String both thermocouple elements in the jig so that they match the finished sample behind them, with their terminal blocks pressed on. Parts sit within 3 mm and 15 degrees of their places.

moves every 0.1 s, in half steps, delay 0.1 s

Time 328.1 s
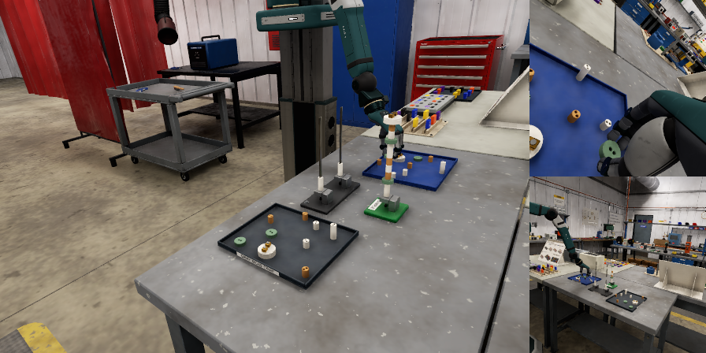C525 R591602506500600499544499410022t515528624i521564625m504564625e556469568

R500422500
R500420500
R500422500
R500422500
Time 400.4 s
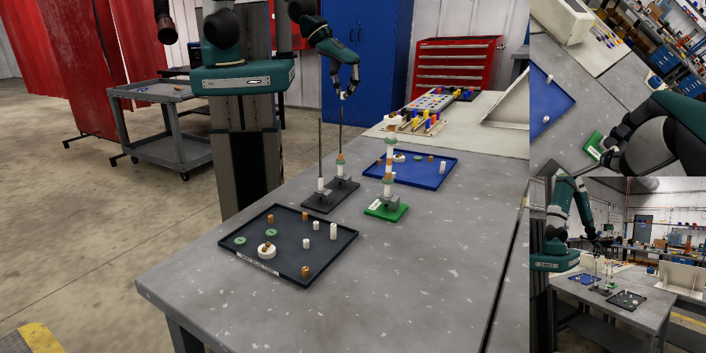C525 R548549481500600503580502440005t515535624i521554626m505557626e484422521

hold
R499500499500500500500
R500498500
R500500500
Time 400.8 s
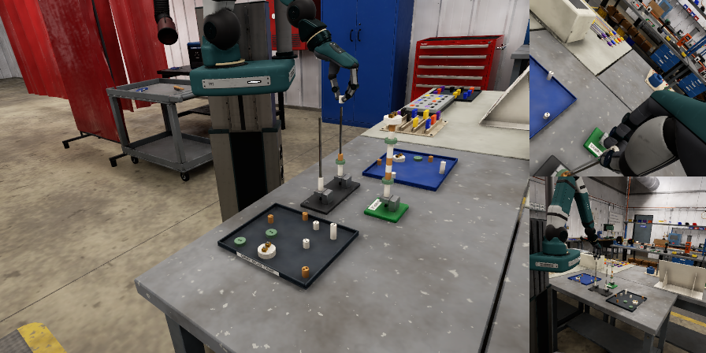C525 R548551481499600503580502440005t515535624i521554626m505557626e485423520

R500504500
R500506500
R500508500
R500508500
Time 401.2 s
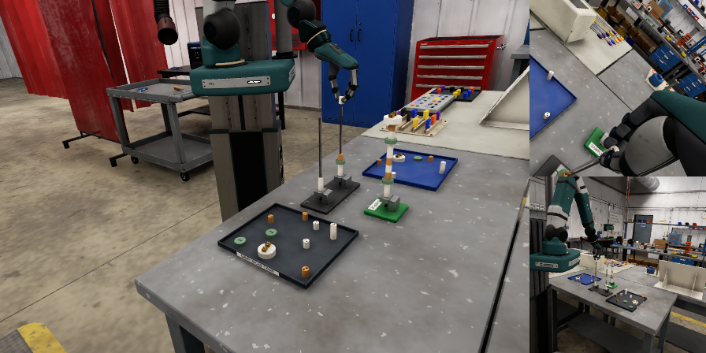C525 R548551481500600503580502440005t515535624i521554626m505557626e486423519

hold
R497502500
hold
R500500500
